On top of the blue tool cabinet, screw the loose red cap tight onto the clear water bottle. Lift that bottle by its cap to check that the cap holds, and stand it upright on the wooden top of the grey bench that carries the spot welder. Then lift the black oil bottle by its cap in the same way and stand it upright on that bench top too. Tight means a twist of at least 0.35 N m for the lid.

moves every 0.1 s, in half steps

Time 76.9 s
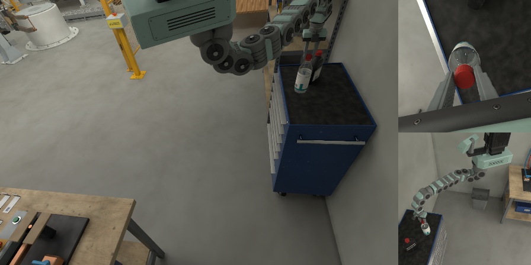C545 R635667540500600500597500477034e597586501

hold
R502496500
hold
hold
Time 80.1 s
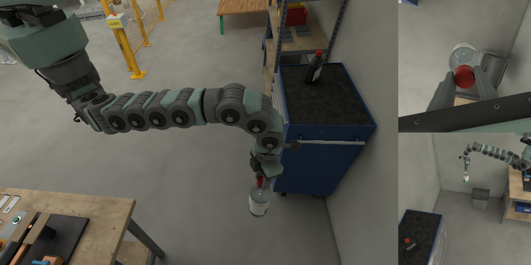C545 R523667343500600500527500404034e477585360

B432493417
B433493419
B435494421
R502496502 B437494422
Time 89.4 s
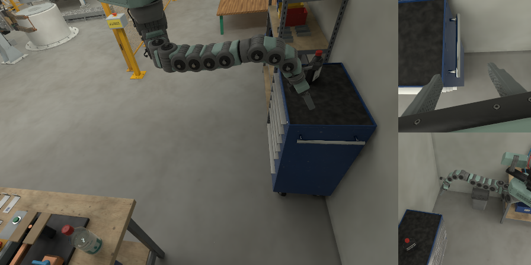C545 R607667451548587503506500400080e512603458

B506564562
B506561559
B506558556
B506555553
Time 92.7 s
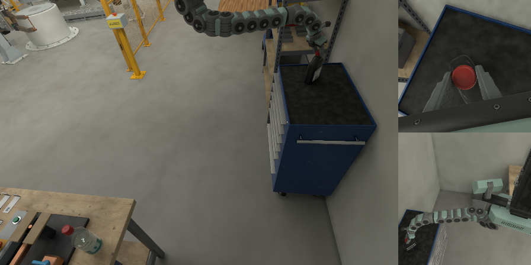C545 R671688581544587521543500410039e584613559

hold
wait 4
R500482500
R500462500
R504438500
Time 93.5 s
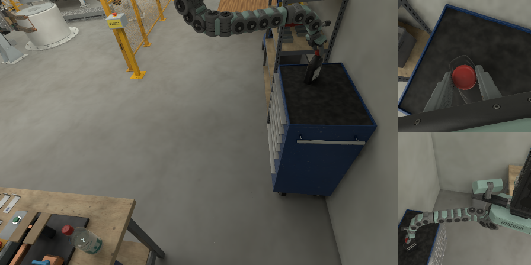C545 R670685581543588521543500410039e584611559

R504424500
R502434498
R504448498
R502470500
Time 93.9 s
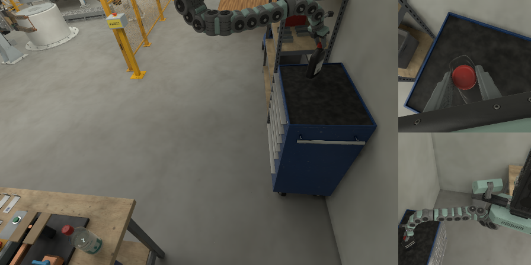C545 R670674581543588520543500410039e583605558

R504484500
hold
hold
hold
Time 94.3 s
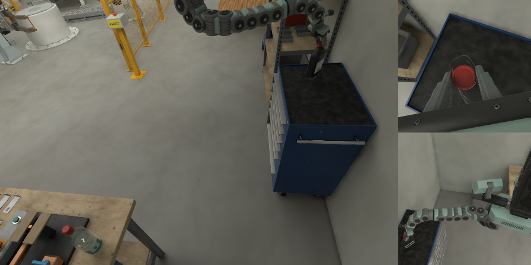C545 R670672581544588521543500410039e583605558

hold
hold
R504492498
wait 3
R502492498
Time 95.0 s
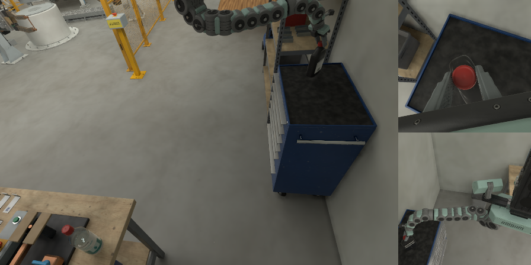C545 R671672581544588521543500410039e584605558

hold
hold
hold
B500499499
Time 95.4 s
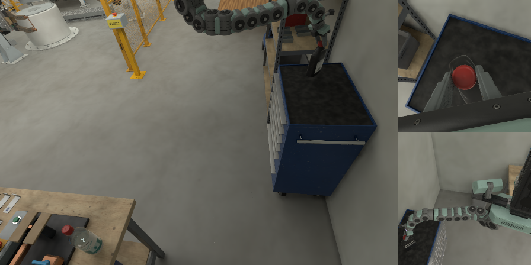C545 R671672581544588521543500410039e584604558

B498496494
B495491487
B492486480
B490482473
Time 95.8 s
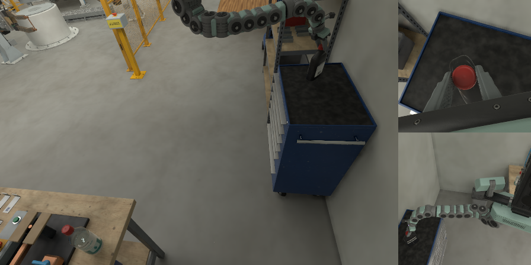C545 R666672567545588519539500408039e579605551

B488477465
B485473459
B482469453
B479465447
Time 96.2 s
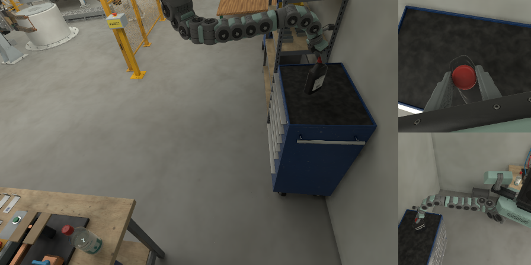C545 R650672529547587513526500403039e563604526

B477461441
B476459436
B474456432
B472453428
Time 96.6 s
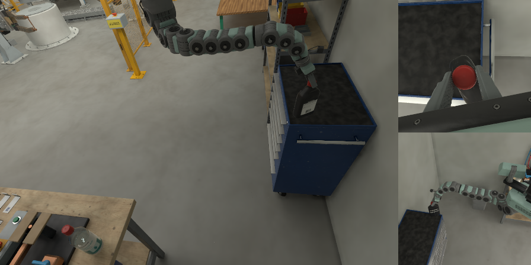C545 R616672476548587503506500400039e532605492

B470451425
B469450422
B468449420
B468448419
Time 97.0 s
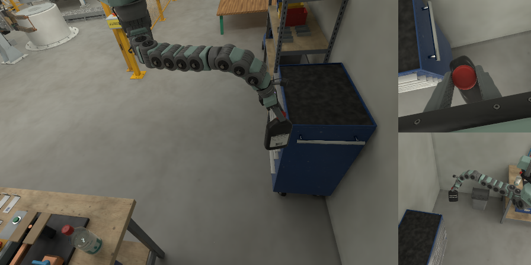C545 R562672423548587491481500402039e484605460

B468448419
B468448419
B468448419
B469449421
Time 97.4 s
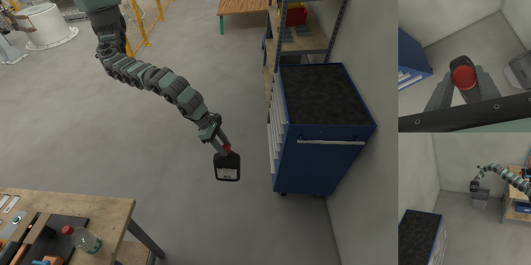C545 R494672385544588479457500410039e428605439

B470451423
B471452426
B472454430
B474457434
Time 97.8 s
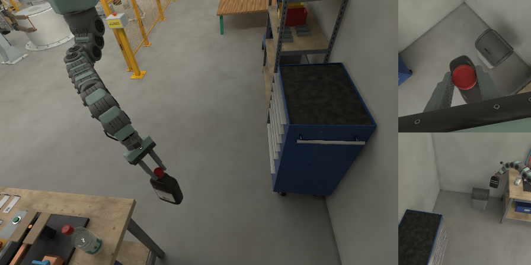C545 R427672365538588470438500421039e374605433

B476460438
B479463443
B481467449
B483471455
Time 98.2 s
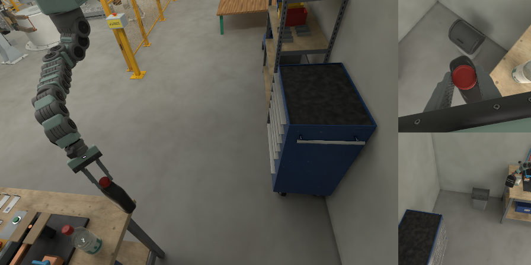C545 R374672361532588464426500433039e332604437

B486475461
B488479468
B491483475
B494488482
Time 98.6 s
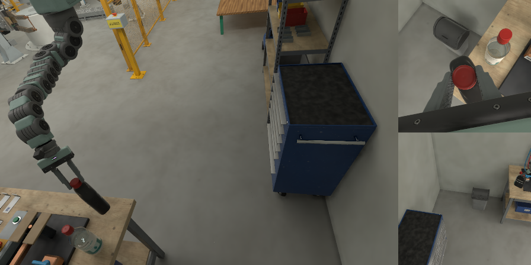C545 R346672363529588461420500440039e308604443

B497493490
hold
hold
hold
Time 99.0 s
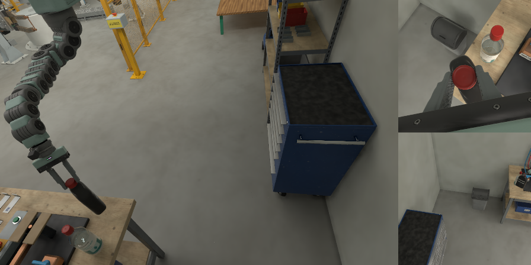C545 R343672363528588461419500441039e304604444

hold
R500494500
hold
hold
hold
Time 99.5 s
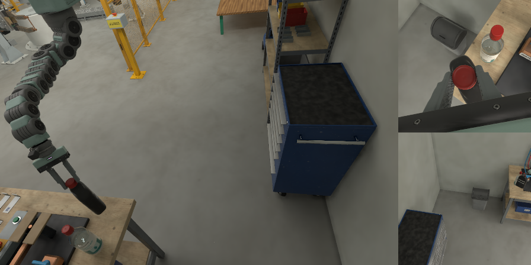C545 R343672363528588461419500441039e304605444

R504514498
R506536499
R510560499
R510570499
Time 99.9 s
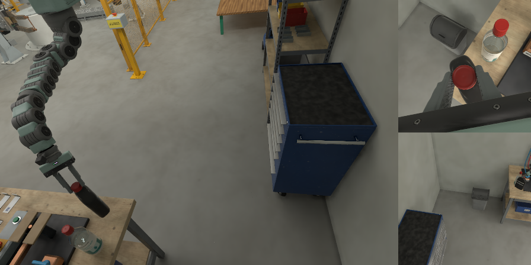C545 R344682362528588461419500441039e306609444

R512580501
R510580501
R504568500
R502548498
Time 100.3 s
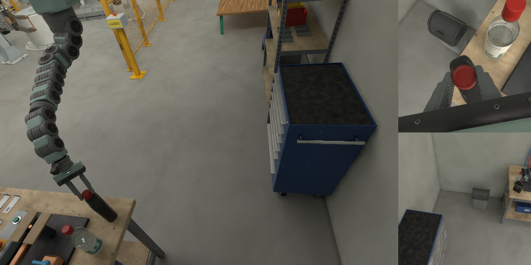C545 R346699363529587461419500441039e309619443

R500532498
R498520500
R500506498
hold
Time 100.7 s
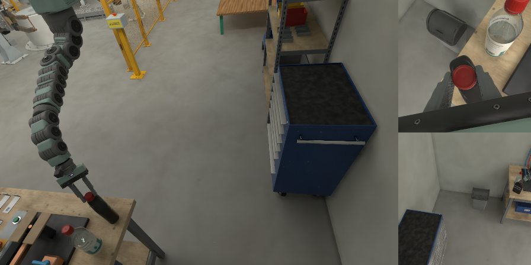C545 R346703363528587461419500441039e310623443

hold
R500504498500500500517
hold
hold
hold
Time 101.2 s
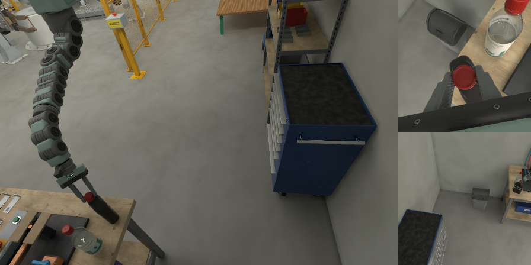C545 R346703363529588461419500441041e310623443

hold
hold
hold
hold
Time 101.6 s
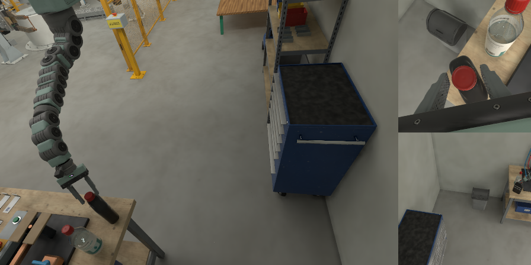C545 R346703363529587461419500441056e310623443

R498490500500500500507
R496472504
R493452507500500500516
R493442513
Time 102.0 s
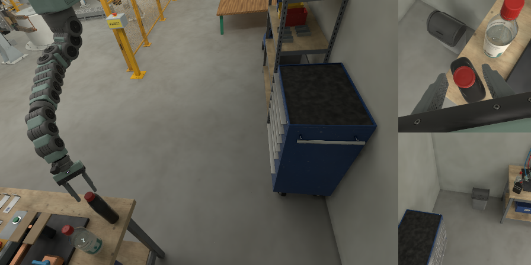C545 R345696363528587460419499441066e308619444

R494432518502500500519
R496424524e478444516
R498420526502498498507e478444520
R498424526
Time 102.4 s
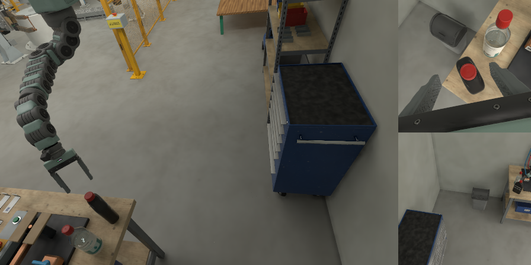C545 R344680368528587460419499441086e303608448

R500436522502500498503
R501452516502500500500
R501472510
R500488504
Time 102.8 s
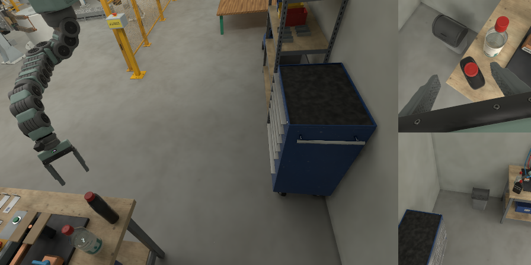C545 R344671371528587460419499442090e301602451

hold
hold
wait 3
R502502502
hold
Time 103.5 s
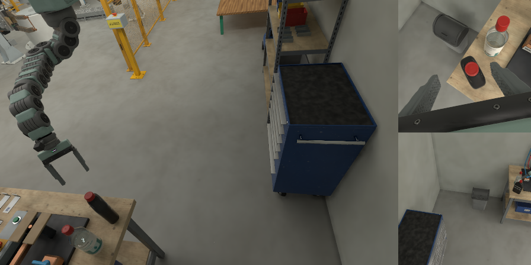C545 R344671371528588461419500441090e301602451

hold
hold
hold
hold
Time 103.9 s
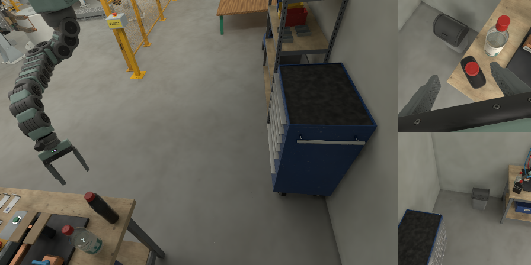C545 R344671371528588461419500441090e301602451

hold
hold
hold
hold
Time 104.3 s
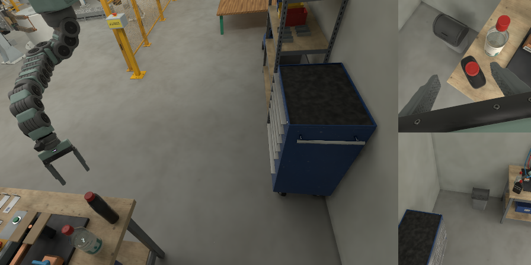C545 R344672371528588461419500441090e301602451

done
